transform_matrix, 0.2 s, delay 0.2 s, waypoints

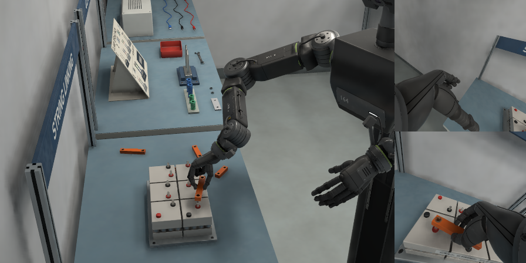R 576 -196 133, 24 22 -95, 76 -65 5, 15, tips 13 25 104, 20 52 106, 5 52 105, -9 36 47, -18 35 43. L 507 253 396, 31 -71 -64, -89 -45 6, 81, tips 13 10 103, 18 -89 104, 3 -89 105, -11 -90 102, -24 -88 86. Base. Camera 1248 937 1112, -44 -74 -51, -86 52 -2
right matrix: 0.603 0.760 0.242 0.576 0.730 -0.648 0.216 -0.196 0.321 0.047 -0.946 0.133; gripper: 0.015; thumb: 0.013 0.025 0.104; index: 0.020 0.052 0.106; middle: 0.005 0.052 0.105; ring: -0.009 0.036 0.047; little: -0.018 0.035 0.043
left matrix: 0.329 -0.893 0.306 0.507 -0.549 -0.445 -0.707 0.253 0.768 0.065 -0.637 0.396; gripper: 0.081; thumb: 0.013 0.010 0.103; index: 0.018 -0.089 0.104; middle: 0.003 -0.089 0.105; ring: -0.011 -0.090 0.102; little: -0.024 -0.088 0.086
base: 0.000 0.000 0.000

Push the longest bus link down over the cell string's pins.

right matrix: 0.599 0.763 0.243 0.577 0.731 -0.644 0.224 -0.194 0.327 0.043 -0.944 0.132; gripper: 0.000; thumb: 0.014 0.034 0.102; index: 0.019 0.047 0.104; middle: 0.005 0.048 0.103
left matrix: 0.328 -0.893 0.307 0.507 -0.550 -0.445 -0.707 0.253 0.768 0.063 -0.637 0.396
